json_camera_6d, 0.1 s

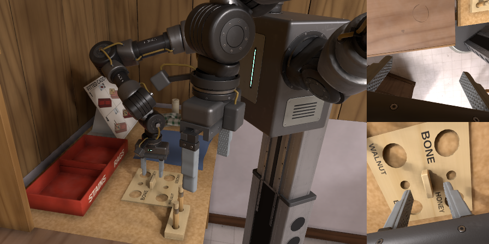R -111 182 1069, -3 91 42, -99 -10 14, 51. L 41 69 483, -3 91 42, 52 -34 78, 110. Base. Camera 683, 3 -91 -42
{"right": {"position": [-0.111, 0.182, 1.069], "rotation": [-0.169, 0.414, -0.894, -0.985, -0.096, 0.142], "gripper": 0.051}, "left": {"position": [0.041, 0.069, 0.483], "rotation": [-0.856, -0.240, 0.458, 0.517, -0.344, 0.784], "gripper": 0.110}, "base": [0.000, 0.000, 0.000]}

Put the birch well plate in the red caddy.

{"right": {"position": [-0.111, 0.187, 1.071], "rotation": [-0.170, 0.413, -0.895, -0.985, -0.096, 0.142], "gripper": 0.051}, "left": {"position": [0.041, 0.069, 0.483], "rotation": [-0.856, -0.240, 0.458, 0.517, -0.344, 0.784], "gripper": 0.110}, "base": [0.000, 0.000, 0.000]}
